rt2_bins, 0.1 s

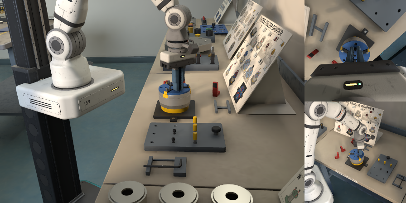R 481 88 101, -1 -1 -100, -40 -92 1, 9. Base. Camera 981 -771 468, -53 75 -39, 83 56 -5

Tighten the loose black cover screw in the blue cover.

0 128 128 128 127 128 109 255 128 128 128
